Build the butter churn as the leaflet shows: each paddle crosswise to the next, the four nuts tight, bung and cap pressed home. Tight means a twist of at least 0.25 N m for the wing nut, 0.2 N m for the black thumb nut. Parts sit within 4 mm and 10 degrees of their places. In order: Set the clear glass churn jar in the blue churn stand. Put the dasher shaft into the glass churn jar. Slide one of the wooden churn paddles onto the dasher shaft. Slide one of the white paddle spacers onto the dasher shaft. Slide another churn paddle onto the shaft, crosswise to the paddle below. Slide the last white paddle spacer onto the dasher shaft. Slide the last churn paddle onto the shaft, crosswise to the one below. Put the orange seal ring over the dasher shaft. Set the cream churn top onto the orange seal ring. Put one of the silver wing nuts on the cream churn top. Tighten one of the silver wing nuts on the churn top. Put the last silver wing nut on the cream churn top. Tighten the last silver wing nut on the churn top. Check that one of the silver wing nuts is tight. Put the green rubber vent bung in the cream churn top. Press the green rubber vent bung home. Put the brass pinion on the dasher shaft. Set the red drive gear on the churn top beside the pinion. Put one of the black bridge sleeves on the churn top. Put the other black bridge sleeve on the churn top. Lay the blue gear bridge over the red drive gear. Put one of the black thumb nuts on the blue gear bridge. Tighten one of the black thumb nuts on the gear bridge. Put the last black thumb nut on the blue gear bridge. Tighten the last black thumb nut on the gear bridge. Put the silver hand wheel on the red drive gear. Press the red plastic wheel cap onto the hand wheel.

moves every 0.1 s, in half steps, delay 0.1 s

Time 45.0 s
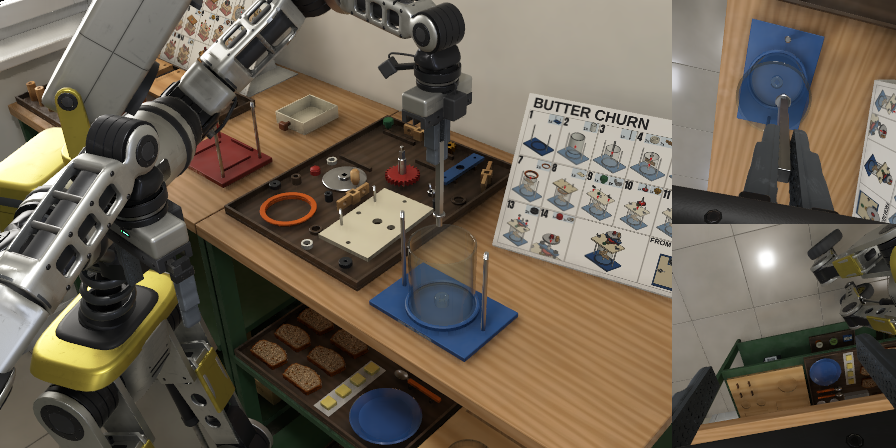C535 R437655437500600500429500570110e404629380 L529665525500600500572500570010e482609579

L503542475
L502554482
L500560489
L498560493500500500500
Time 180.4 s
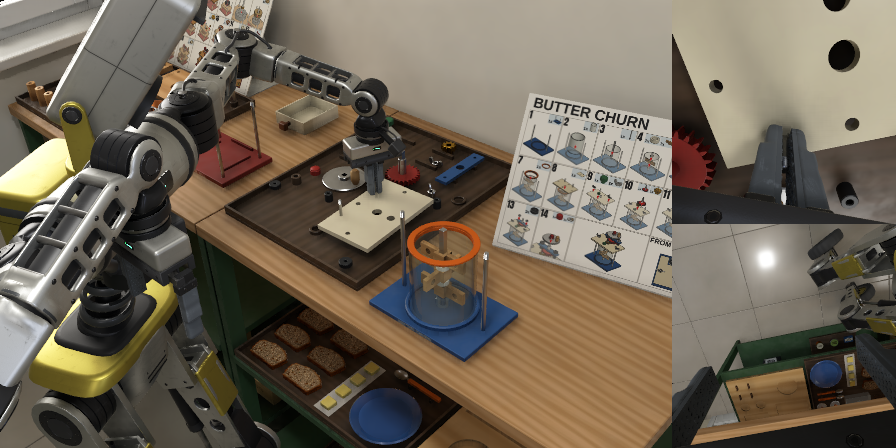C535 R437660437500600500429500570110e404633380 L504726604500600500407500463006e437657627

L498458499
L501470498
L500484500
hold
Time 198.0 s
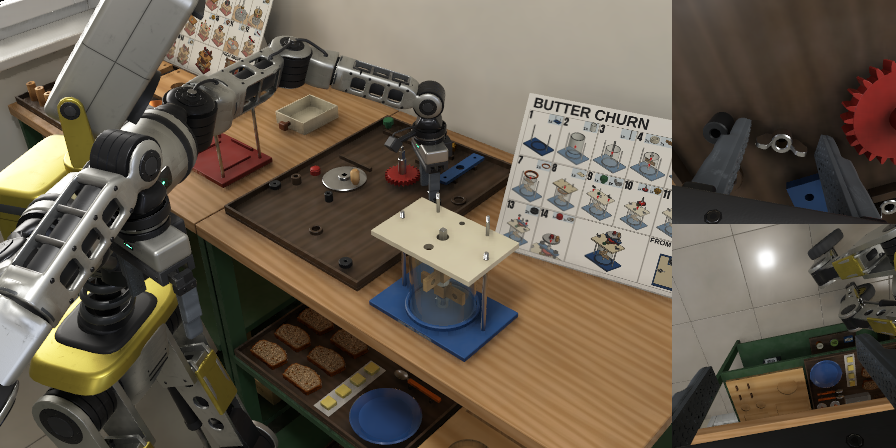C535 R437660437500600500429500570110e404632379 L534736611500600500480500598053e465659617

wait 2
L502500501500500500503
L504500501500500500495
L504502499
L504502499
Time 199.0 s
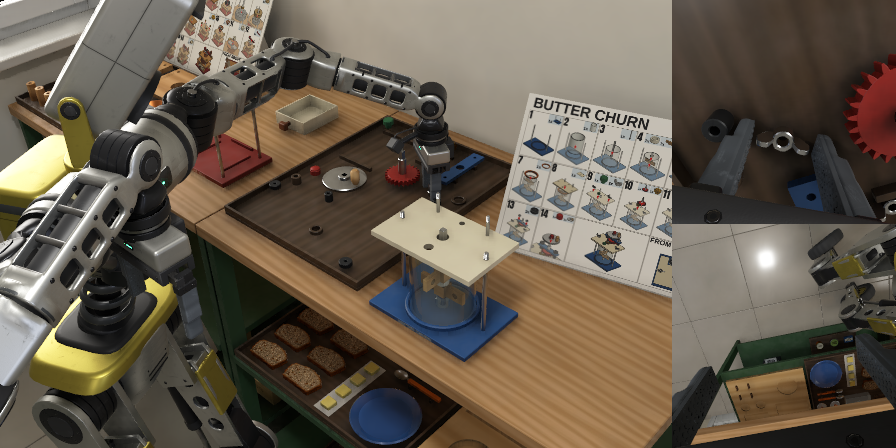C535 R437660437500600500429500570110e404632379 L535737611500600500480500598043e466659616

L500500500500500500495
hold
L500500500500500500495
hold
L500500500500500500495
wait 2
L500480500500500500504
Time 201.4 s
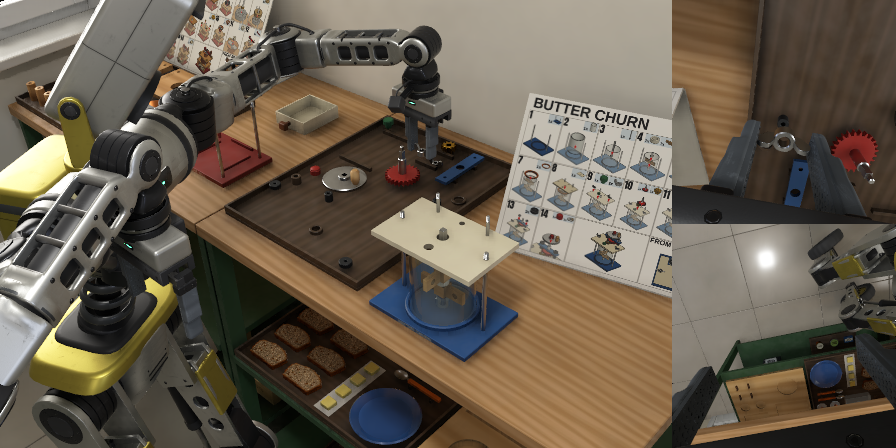C535 R437660437500600500429500570110e404632379 L527696585500600500430500571039e465654617

L485468452500468500500
L485472448499468502500
L485476448499468502500
L486484444498468499500e518492485
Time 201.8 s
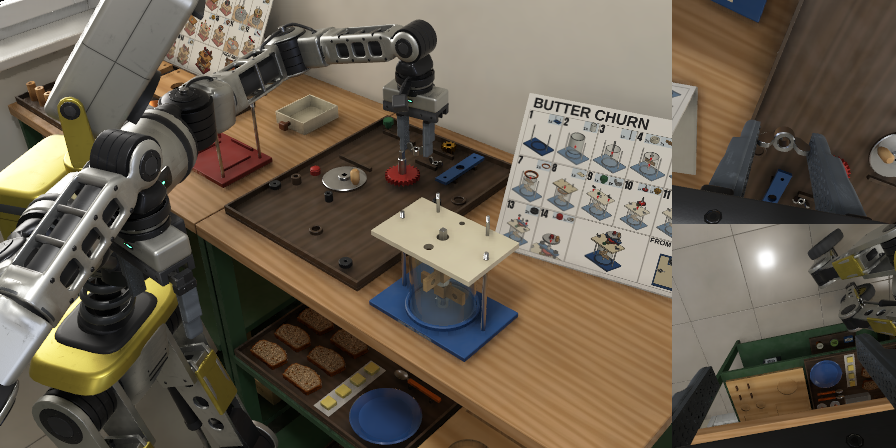C535 R437660437500600500429500570110e404632379 L524689574500600500415500552039e469653615

L485492441498468499500
L485496441500470500500
L486498444500470500500
L487498442500468500500
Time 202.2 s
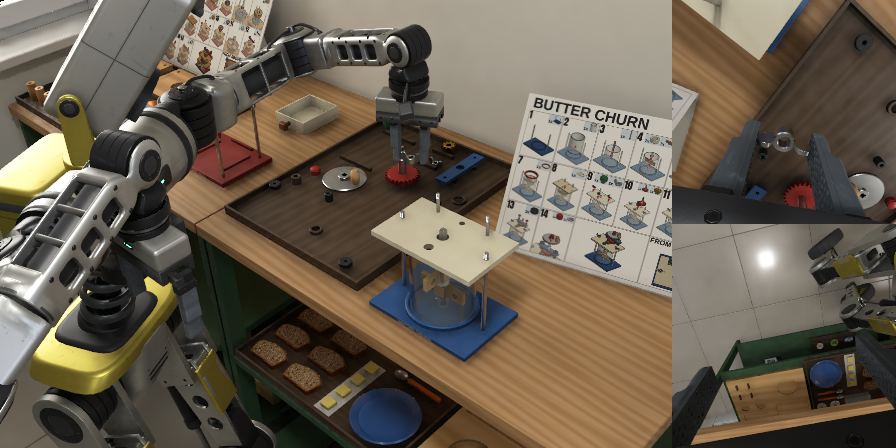C535 R437660437500600500429500570110e404632379 L521687561500600500405500530039e474652611

L487498438500468500500
Re499500502 L487498436500468500500e529492472
L488498438498468499500
L489500443498468499500
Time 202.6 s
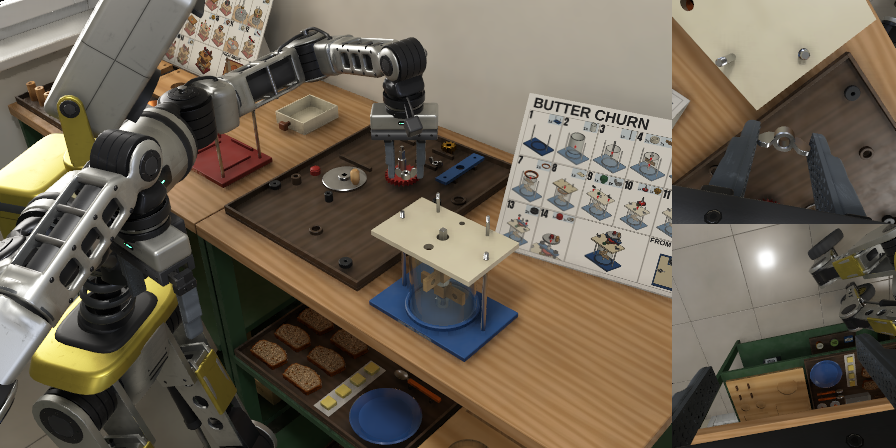C535 R437660437500600500429500570110e403632379 L518687547500600501400500506039e480651605

L488504447499470502500
L490510458499478502500
L493516472500488500500
L497520486
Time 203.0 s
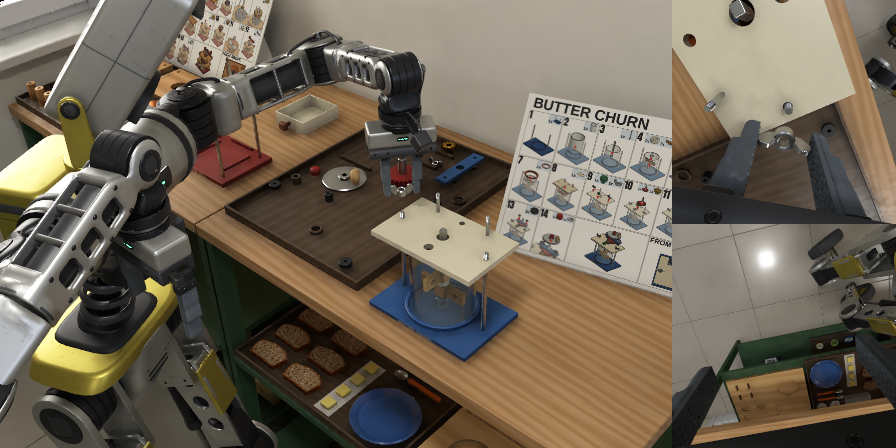C535 R437660437500600500429500570110e403632379 L515688537500600500401500487039e485652599

L499522496498498499500
L501518498
L502512501500500500500
L502508501
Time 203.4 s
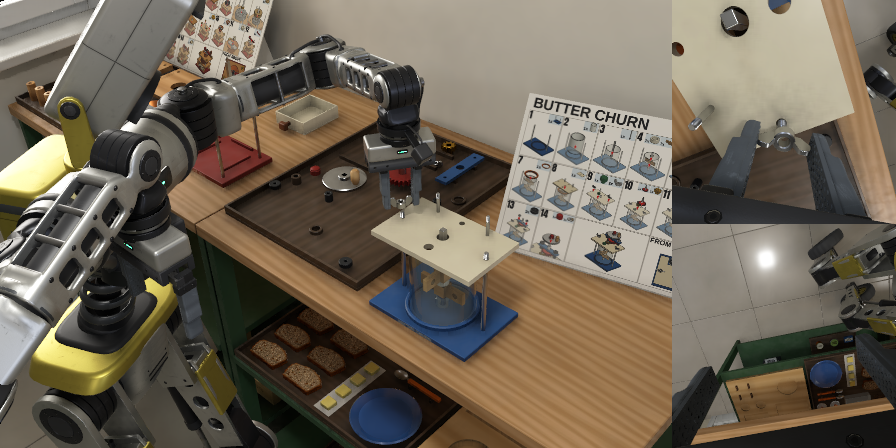C535 R437660437500600500429500570110e403632379 L515692536500600500401500485039e485653600

hold
hold
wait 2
L502500501
L502502501
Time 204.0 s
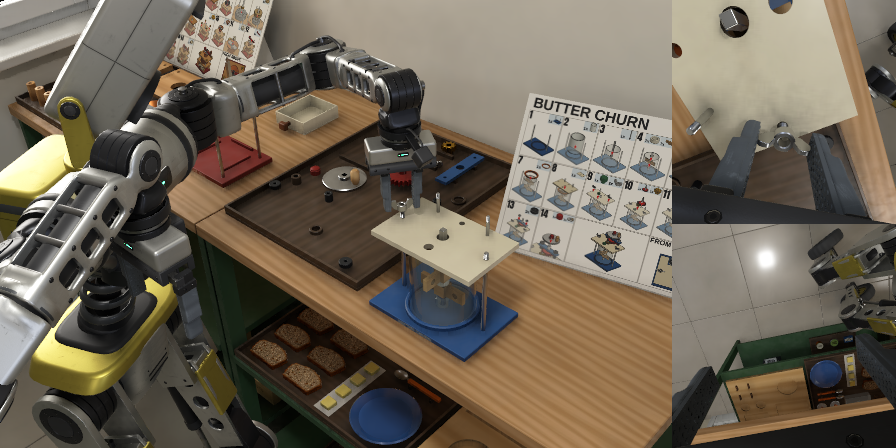C535 R437660437500600500429500570110e403632379 L515693536500600500401500485039e485653600

L500504500
L498506499
L500506500
L500504500
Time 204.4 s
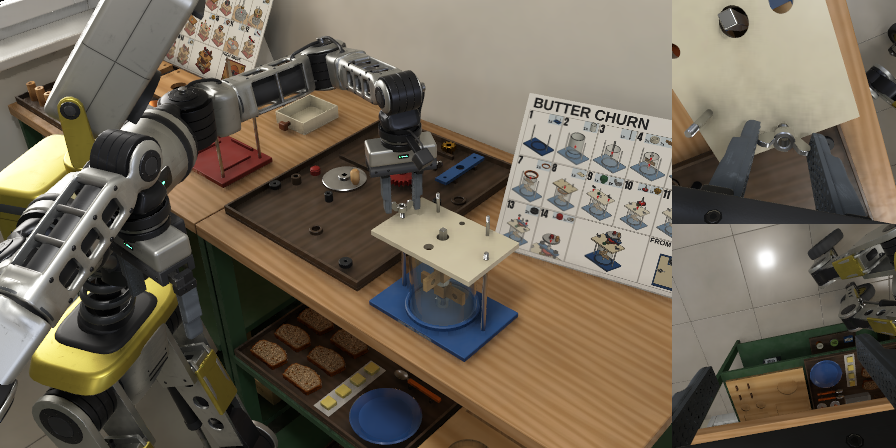C535 R437660437500600500429500570110e403632379 L515694536500600500401500485039e485654600

L502504501
hold
L499502502
L499502502
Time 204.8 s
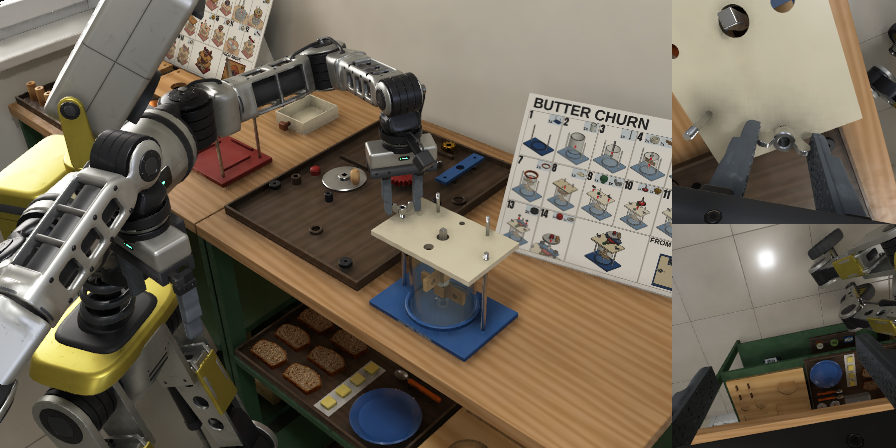C535 R437660437500600500429500570110e403632379 L515695536500600500401500485039e485654600

L500504500
L500504500
L500504500
L500504500
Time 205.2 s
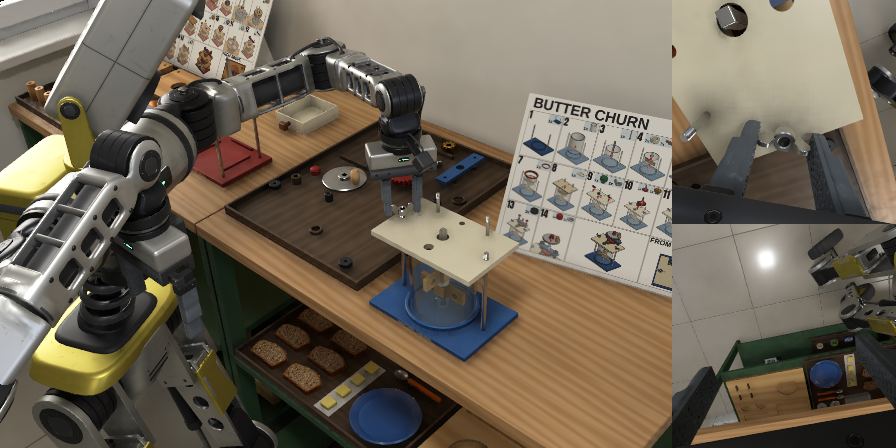C535 R437660437500600500429500570110e403632379 L515696536500600500401500485039e485654600

L500504500
L500504500
hold
L500500500
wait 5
L500500500500508500500
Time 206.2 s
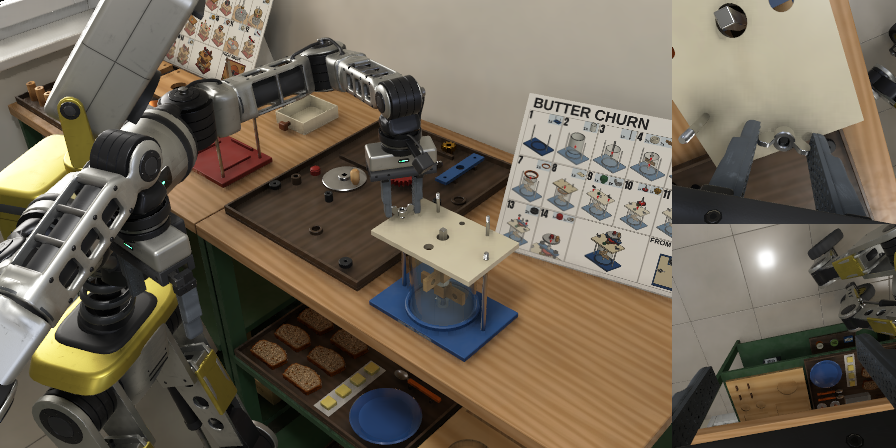C535 R437660437500600500429500570110e403632379 L515696536500600500401500485039e485654600

L502502501500522500500
L502502501500542500500
L502504501500566500500
L500504500500580500500
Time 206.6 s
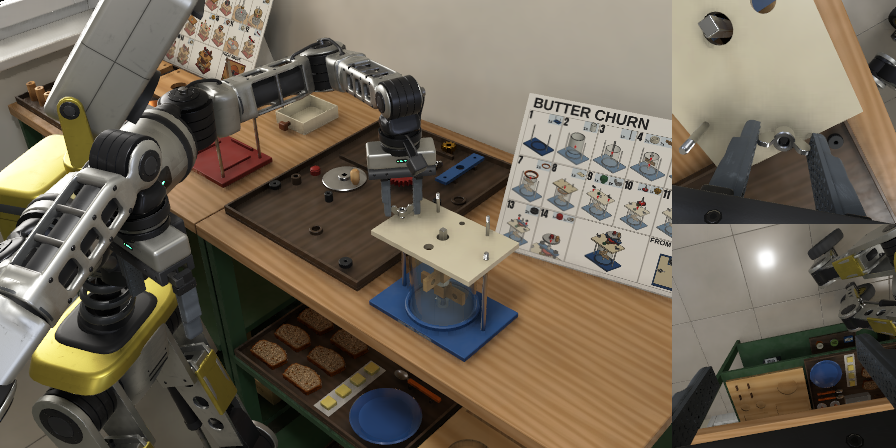C535 R437660437500600500429500570110e403632379 L515696536500600500400500510039e485655600

L500502500500582500500
L502502501500582500500
L502502501500584500500
L502502501500584500500
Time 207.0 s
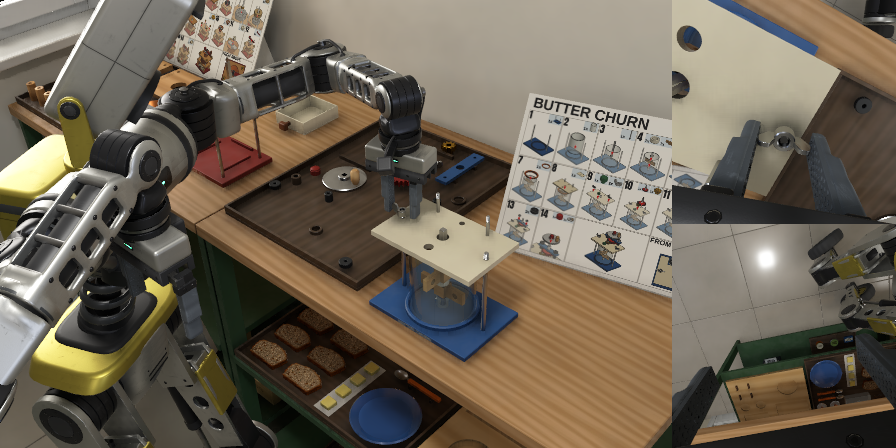C535 R437660437500600500429500570110e403632379 L515696536500600500425500567039e485656600

L502502501500582500500
L502502501500582500500
L502504501500584500500
L502502501500584500500
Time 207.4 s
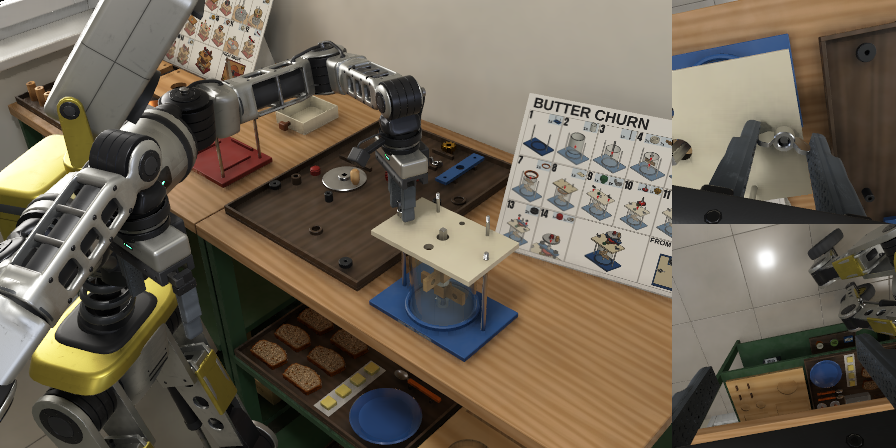C535 R437660437500600500429500570110e403632379 L515696536500600500480500598039e485656599

L502502501500582500500
L502502501500582500500
L502502501500584500500
L502502501500584500500
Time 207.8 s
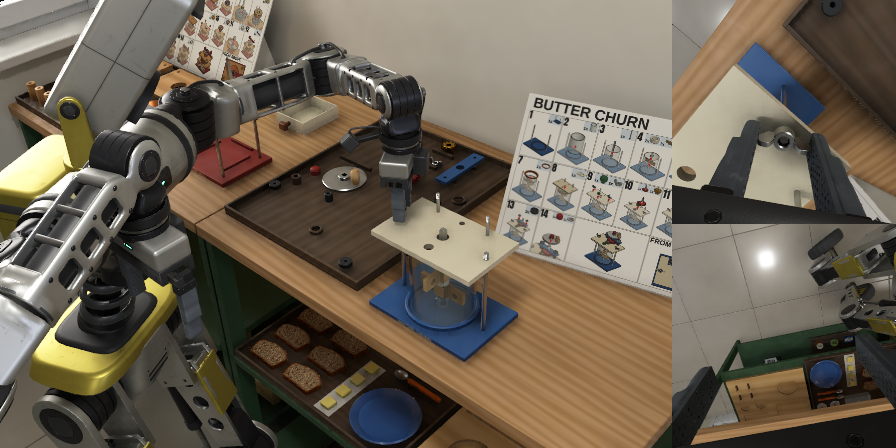C535 R437660437500600500429500570110e403632379 L515696536500600500542500591039e485657599

L502502501500584500500
L502502501500582500500
L502502501500582500500
L500502500500584500500
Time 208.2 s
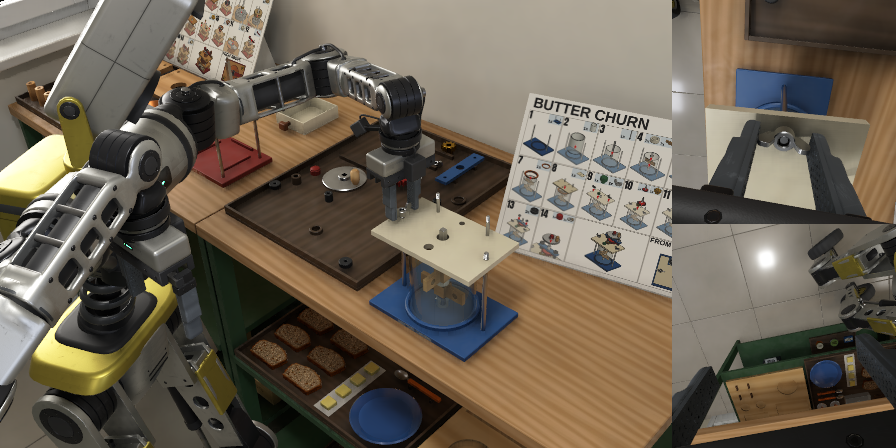C535 R437660437500600500429500570110e403632379 L515696536500600500588500548039e485658599

L500502500500584500500
L500504500500584500500
L502502501500584500500
L502502501500582500500
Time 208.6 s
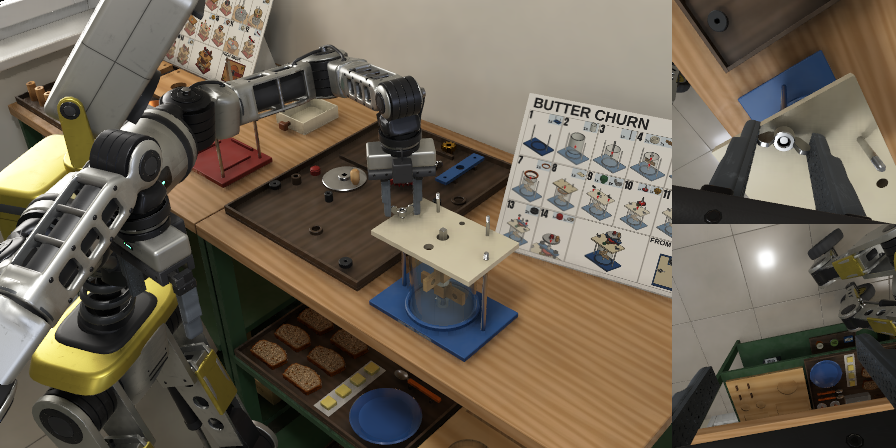C535 R437660437500600500429500570110e403632379 L515696536500600500599500485039e485658599

L500502500500582500500
L500502500500584500500
L500502500500584500500
L500502500500582500500
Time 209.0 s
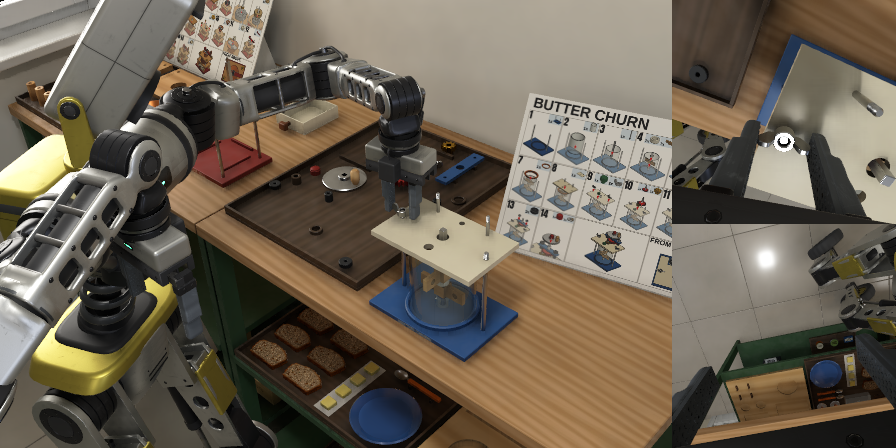C535 R437660437500600500429500570110e403632379 L515696536500600500570500429039e485659599

L500502500500582500500
L500502500500584500500
L500502500500584500500
L500502500500578500500
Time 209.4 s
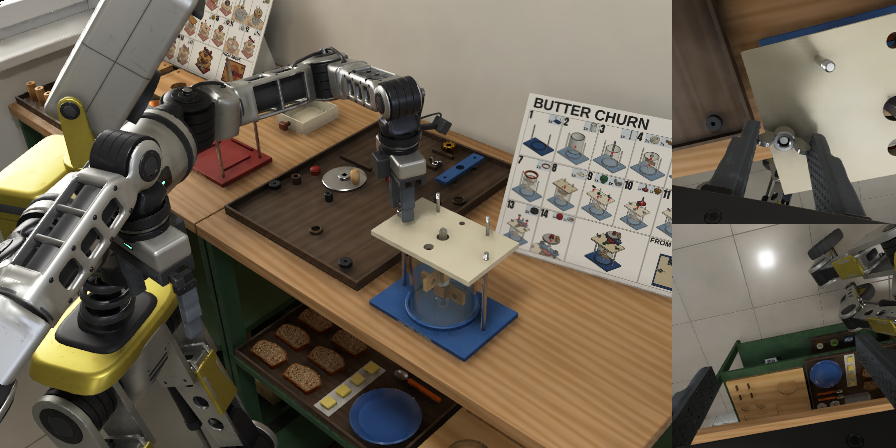C535 R437660437500600500429500570110e403632379 L515696536500600500514500401039e485659599

L500502500500564500500
L500502500500546500500
hold
hold
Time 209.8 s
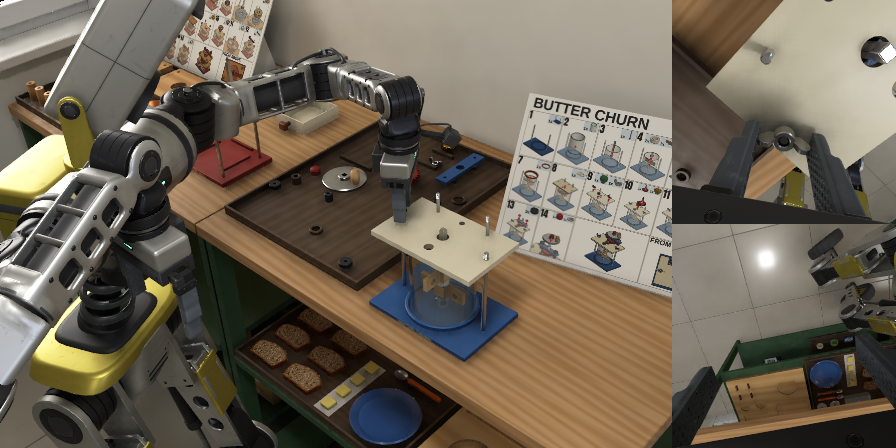C535 R437660437500600500429500570110e403632379 L515696536500600500472500404039e485660599

L500502500500500500500
hold
L500502500500500500515
L500502500500500500510
hold
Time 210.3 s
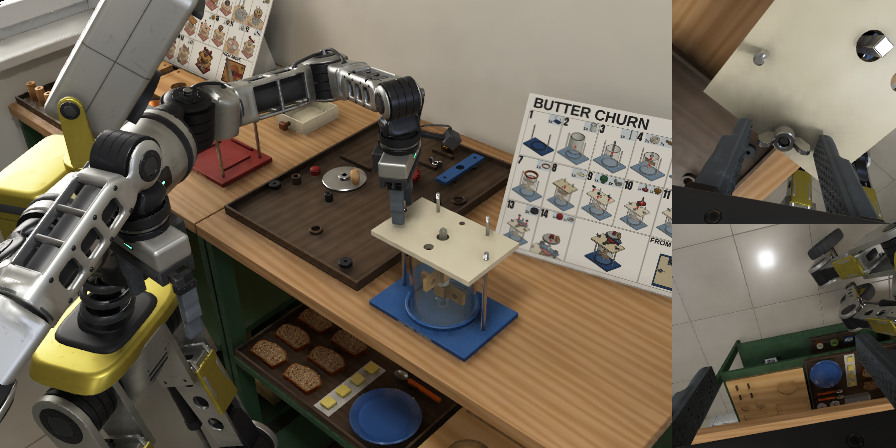C535 R437660437500600500429500570110e403632379 L515697536500600500471500404049e485660599

hold
L502500501500478500500
L502500501500438500500
L502500501500410500500
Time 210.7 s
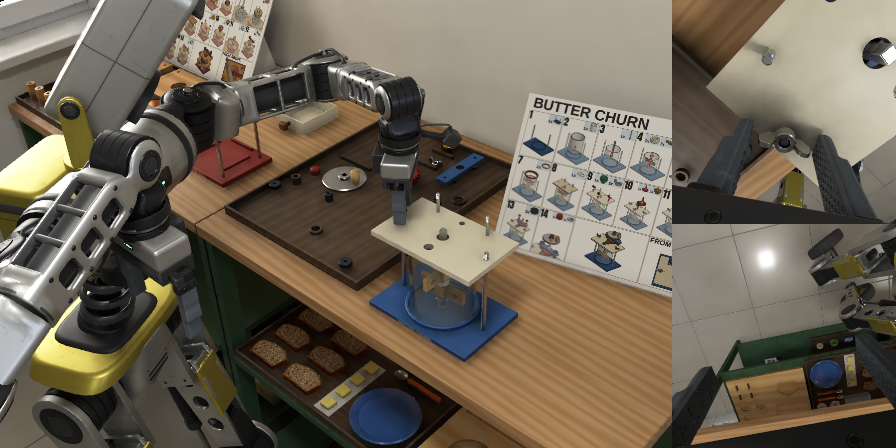C535 R437660437500600500429500570110e403632379 L516697536500600500493500400049e485660599

L500500500500400500500
L500500500500398500500e500496500
L500500500500398500500
L500500500500398500500
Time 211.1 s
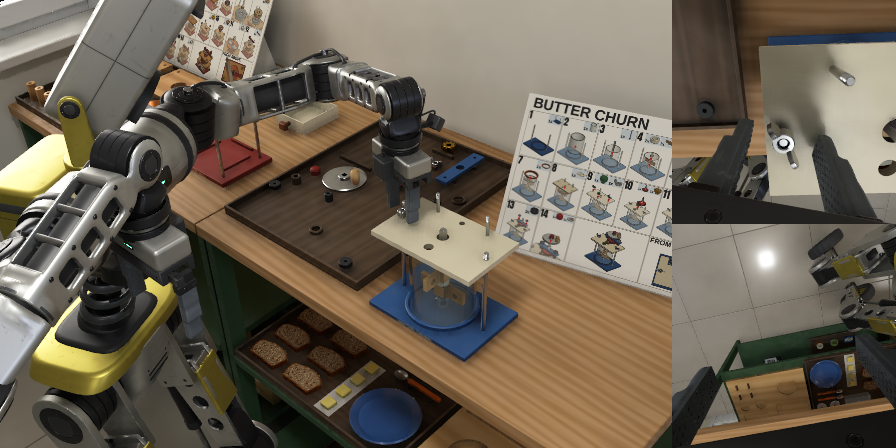C535 R437660437500600500429500570110e403632379 L516697536500600500565500424049e485660599

L498500499500398500500
L498500499500398500500
L500500500500398500500e499496502
L500500500500398500500
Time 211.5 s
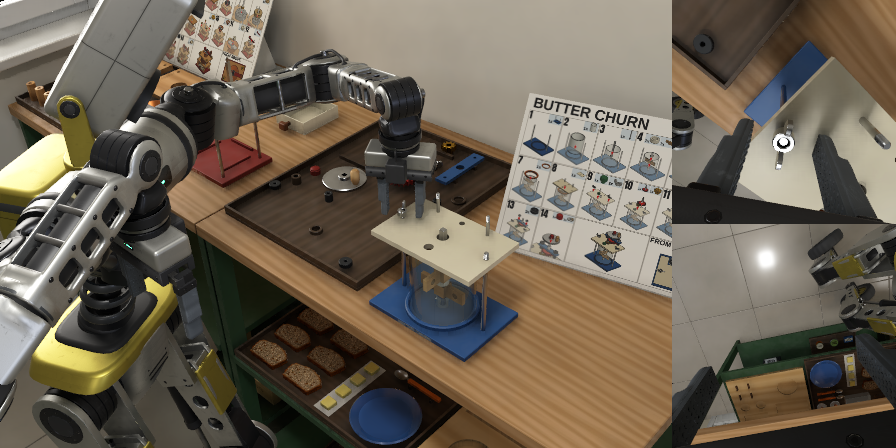C535 R437660437500600500429500570110e403632379 L515697536500600500600500492049e485660599

L500500500500398500500
L500500500500398500500
L500502500500398500500
L500502500500398500500
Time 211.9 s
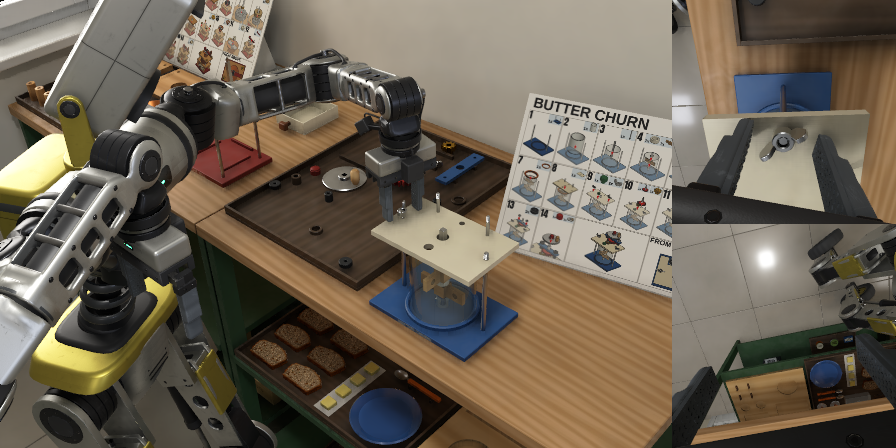C535 R437660437500600500429500570110e403632379 L515697536500600500576500565049e485660599

L498500499500398500500e499496502
L498500499500416500500
L500500500500458500500
hold
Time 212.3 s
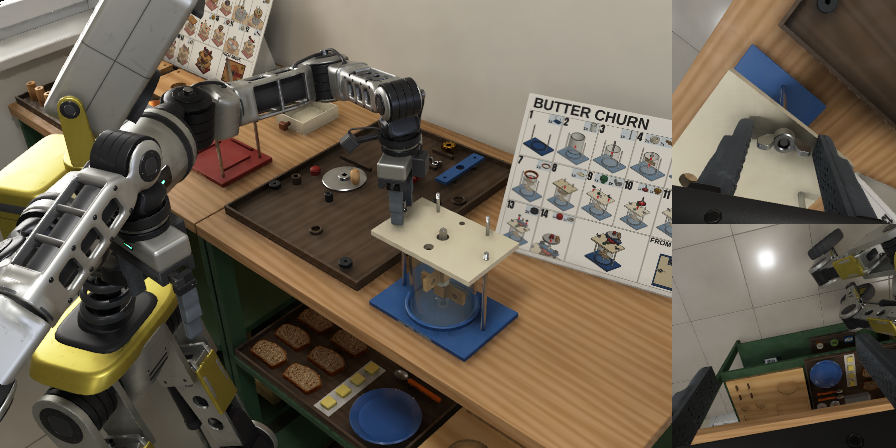C535 R437660437500600500429500570110e403632379 L515697536500600501528500596049e485660599

hold
L500500500498500499497
hold
L500500500500500500497
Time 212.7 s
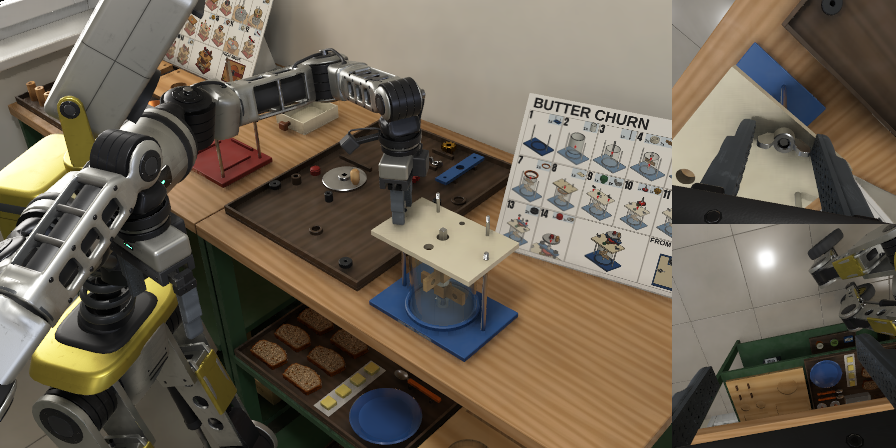C535 R437660437500600500429500570110e403632379 L515697536500600500528500596046e485660599

hold
L500500500500500500497
hold
L500500500500500500497
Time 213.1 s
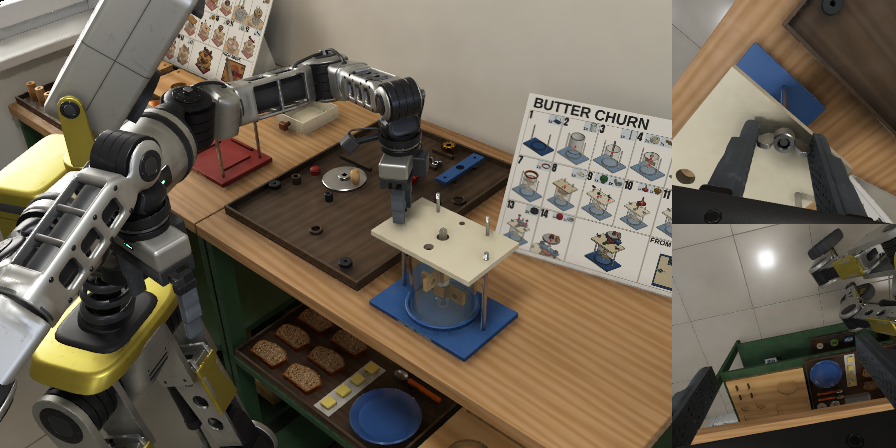C535 R437660437500600500429500570110e403632379 L515697536500600500528500596039e485660599

hold
L500500500500500500497
L500502500
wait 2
L500504500500504500500
L500502500500536500500
L500502500500574500500
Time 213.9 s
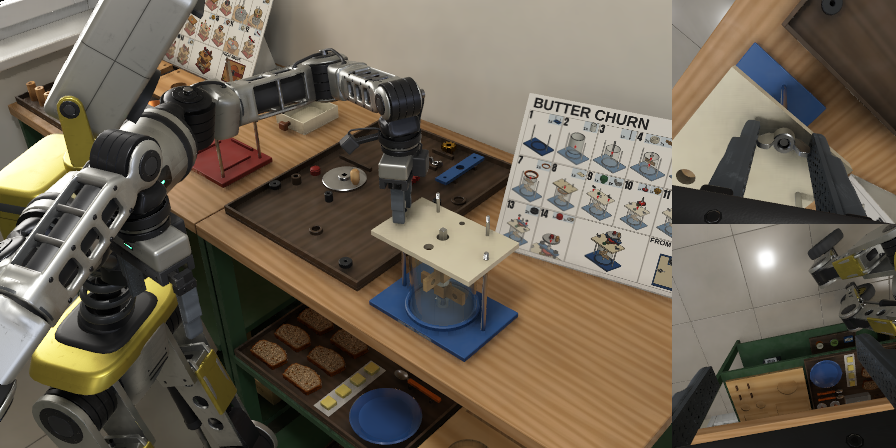C535 R437660437500600500429500570110e403632379 L515697536500600500533500595039e485660599

L500502500500590500500
L500502500500592500500
L500502500500594500500
L500502500500594500500
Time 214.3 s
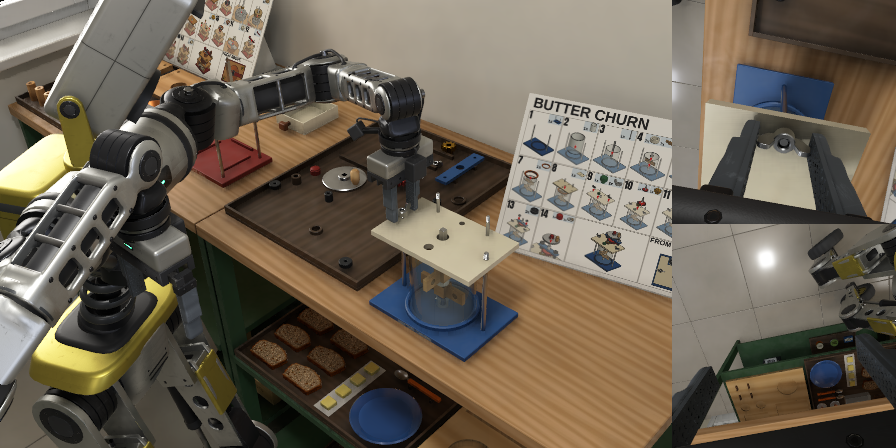C535 R437660437500600500429500570110e403632379 L515697536500600500585500553039e485660599

L500500500502592501500
L500502500500592500500
L500502500500594500500
L500500500500594500500
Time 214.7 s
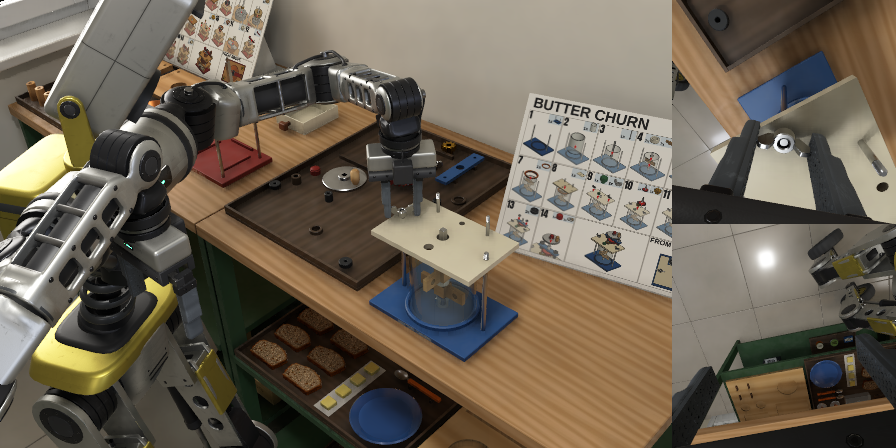C535 R437660437500600500429500570110e403632379 L515697536500600500599500485039e485661599

L500500500500592500500
L500502500500592500500
L500502500500594500500
L500502500500594500500
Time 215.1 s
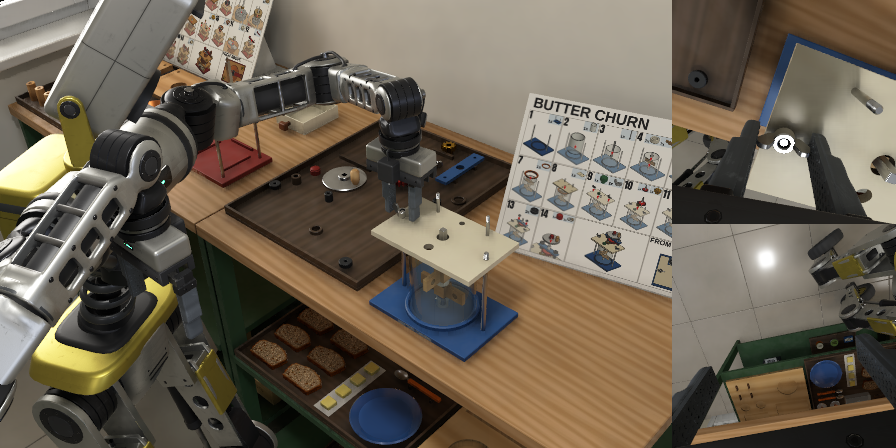C535 R437660437500600500429500570110e403632379 L515697536500600500565500424039e485661599

L500502500500592500500
L500502500500592500500
L500502500500594500500
L500502500500580500500
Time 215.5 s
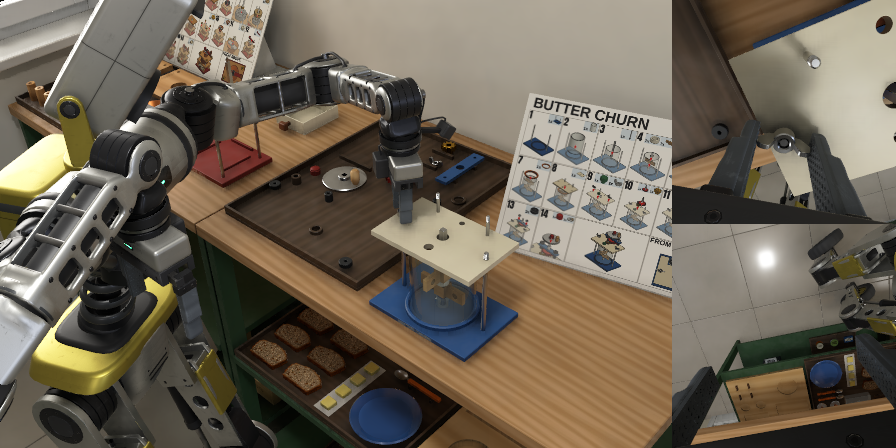C535 R437660437500600500429500570110e403632379 L516697536500600500499500400039e485662598

L500502500500542500500
hold
hold
L500502500500500500510
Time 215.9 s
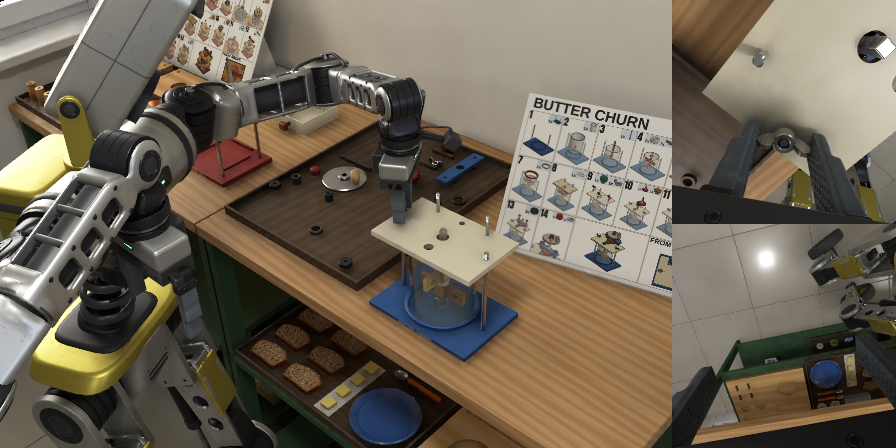C535 R437660437500600500429500570110e403632379 L516697536500600500471500404039e485662598

hold
L500500500
hold
L500498500500496500500
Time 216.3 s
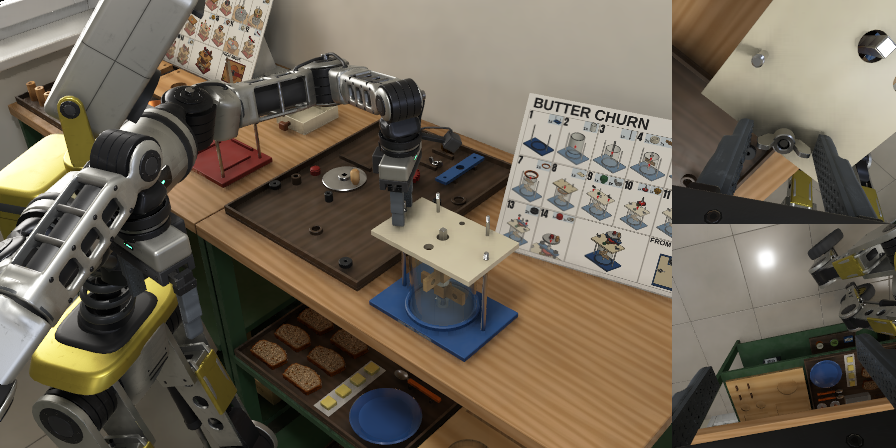C535 R437660437500600500429500570110e403632379 L515697536500600500471500404049e485662598

L500500500500464500500
L500500500500422500500
L500500500500402500500
L500500500500398500500
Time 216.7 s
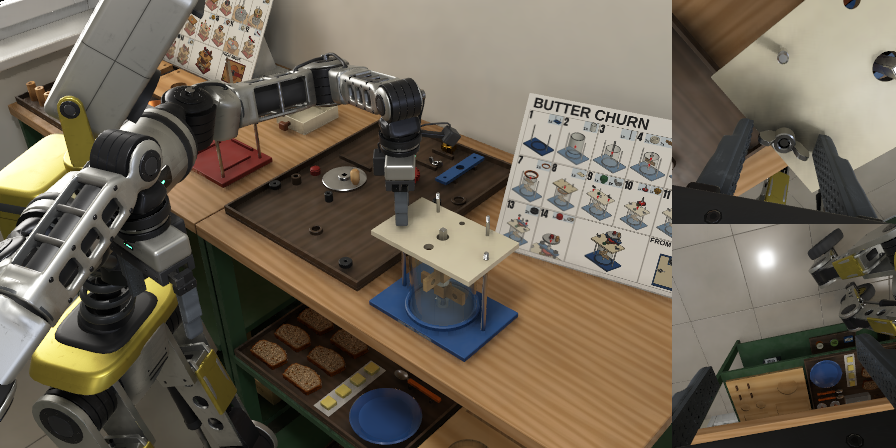C535 R437660437500600500429500570110e403632379 L515697536500600500510500401049e485662598

L500500500500398500500
L500500500500398500500e499496502
L500502500500398500500
L500502500500398500500
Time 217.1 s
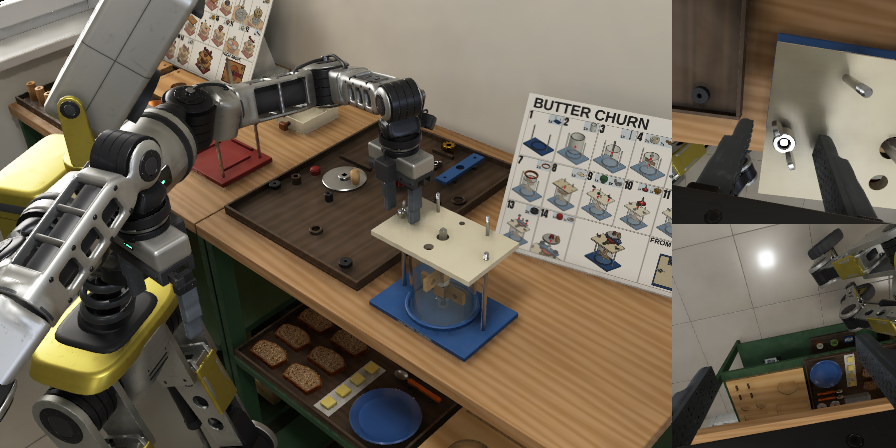C535 R437660437500600500429500570110e403632379 L515697536500600500578500437049e485662598

L500500500500398500500
L500498500500398500500
L500498500500398500500
L500500500500398500500
